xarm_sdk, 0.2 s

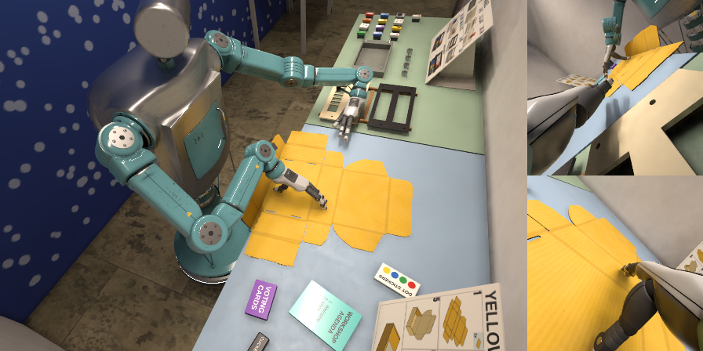R 463 -14 782, 6 0 -100, 100 -4 6, 96, tips 16 -37 106, 25 131 110, 4 137 116. L 533 356 770, 1 -34 -94, -4 94 -34, 30, tips 56 -104 74, 27 -145 95, 4 -154 102. Base. Camera 669 -570 1590, -33 57 -75, 91 39 -11
right.set_servo_cartesian([462.9, -13.8, 781.9, 176.6, -0.1, 87.5])
right.set_gripper_position(850)
right.move_thumb(15.6, -36.8, 106.0)
right.move_index(24.6, 130.6, 110.3)
right.move_middle(3.6, 136.7, 115.5)
left.set_servo_cartesian([532.6, 355.7, 770.2, -160.0, -0.1, -177.9])
left.set_gripper_position(269)
left.move_thumb(55.6, -104.0, 74.5)
left.move_index(26.5, -145.0, 95.4)
left.move_middle(4.2, -153.6, 102.0)
base.move(0.0, 0.0, 0.0)

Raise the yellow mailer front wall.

right.set_servo_cartesian([457.5, -13.5, 782.0, 176.1, 0.0, 87.5])
right.move_thumb(15.4, -36.6, 106.3)
right.move_index(24.7, 130.5, 110.3)
right.move_middle(3.7, 137.3, 115.3)
left.set_servo_cartesian([532.6, 355.6, 769.9, -160.0, -0.1, -177.9])
left.set_gripper_position(265)
left.move_thumb(55.6, -104.3, 74.5)
left.move_index(26.5, -145.2, 95.4)
base.move(-0.1, 0.0, 0.0)
